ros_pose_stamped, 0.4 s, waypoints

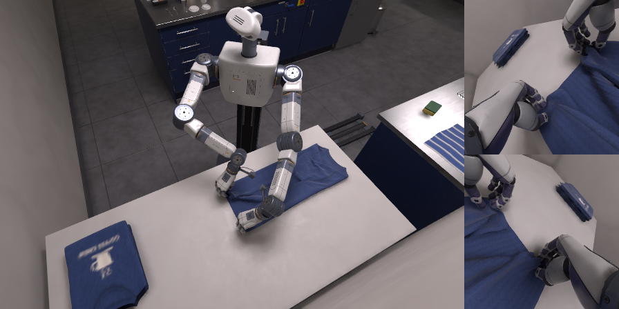R 586 17 28, -2 2 -100, 86 -50 -3, 9, tips 15 35 124, 21 59 125, 4 60 125, -13 60 122, -28 61 109. L 723 143 27, 0 0 -100, -37 93 0, 9, tips 15 -36 124, 20 -60 125, 4 -60 125, -13 -60 122, -28 -60 109. Base. Camera 1158 184 1183, -57 -14 -81, -24 97 0
right_pose: {position: {x: 0.5858, y: 0.0171, z: 0.0275}, orientation: {x: -0.866, y: -0.499, z: 0.006, w: 0.013}}
right_gripper: {position: 0.0094}
right_thumb: {thumb_x: 0.0148, thumb_y: 0.0351, thumb_z: 0.1239}
right_index: {index_x: 0.0214, index_y: 0.0594, index_z: 0.1248}
right_middle: {middle_x: 0.0041, middle_y: 0.0595, middle_z: 0.1251}
right_ring: {ring_x: -0.0126, ring_y: 0.0604, ring_z: 0.1219}
right_little: {little_x: -0.0278, little_y: 0.0606, little_z: 0.1094}
left_pose: {position: {x: 0.7225, y: 0.1432, z: 0.0274}, orientation: {x: 0.190, y: -0.982, z: 0.001, w: 0.002}}
left_gripper: {position: 0.0090}
left_thumb: {thumb_x: 0.0153, thumb_y: -0.0356, thumb_z: 0.1239}
left_index: {index_x: 0.0203, index_y: -0.0596, index_z: 0.1250}
left_middle: {middle_x: 0.0040, middle_y: -0.0596, middle_z: 0.1250}
left_ring: {ring_x: -0.0128, ring_y: -0.0600, ring_z: 0.1218}
left_little: {little_x: -0.0277, little_y: -0.0603, little_z: 0.1093}
base: {forward: 0.0000, left: 0.0000, turn_left: 0.000}

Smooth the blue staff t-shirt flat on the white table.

right_pose: {position: {x: 0.5878, y: 0.0156, z: 0.0286}, orientation: {x: -0.866, y: -0.499, z: 0.018, w: 0.030}}
right_gripper: {position: 0.0242}
right_thumb: {thumb_x: 0.0153, thumb_y: 0.0269, thumb_z: 0.1244}
right_index: {index_x: 0.0206, index_y: 0.0663, index_z: 0.1258}
right_middle: {middle_x: 0.0039, middle_y: 0.0664, middle_z: 0.1258}
right_ring: {ring_x: -0.0126, ring_y: 0.0664, ring_z: 0.1219}
right_little: {little_x: -0.0278, little_y: 0.0691, little_z: 0.1094}
left_pose: {position: {x: 0.7232, y: 0.1419, z: 0.0281}, orientation: {x: 0.198, y: -0.980, z: 0.000, w: -0.002}}
left_gripper: {position: 0.0238}
left_thumb: {thumb_x: 0.0148, thumb_y: -0.0272, thumb_z: 0.1244}
left_index: {index_x: 0.0212, index_y: -0.0662, index_z: 0.1251}
left_middle: {middle_x: 0.0040, middle_y: -0.0659, middle_z: 0.1253}
left_ring: {ring_x: -0.0128, ring_y: -0.0664, ring_z: 0.1218}
left_little: {little_x: -0.0277, little_y: -0.0690, little_z: 0.1093}
base: {forward: 0.0000, left: 0.0000, turn_left: 0.001}
